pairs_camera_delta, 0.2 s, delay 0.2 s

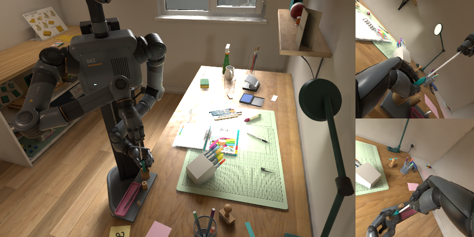R -156 80 948, 5 81 59, 41 52 -75, 0, tips 17 40 124, 24 54 124, 6 50 124, -13 40 63. L -152 206 1048, 21 57 -79, -98 17 -14, 7, tips 17 -34 123, 25 -58 124, 6 -58 124, -14 -43 56. Base. Camera 863, -5 -80 -59

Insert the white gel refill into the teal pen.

R: position x=+3 y=+6 z=+4 rotation rx=-0.1 ry=-0.1 rz=+0.0 thumb thumb_x=+0 thumb_y=+2 thumb_z=-1 index index_x=+0 index_y=-1 index_z=-1 middle middle_x=+0 middle_y=-1 middle_z=+0 ring ring_x=+0 ring_y=+0 ring_z=+0 | L: position x=-1 y=+0 z=+0 rotation rx=+0.0 ry=-0.1 rz=+0.1 grip=-7 thumb thumb_x=+4 thumb_y=-25 thumb_z=-10 index index_x=-1 index_y=+10 index_z=-4 middle middle_x=+0 middle_y=+17 middle_z=-9 ring ring_x=+0 ring_y=+0 ring_z=+0 | base forward=+0 left=+0 turn_left=+0.0
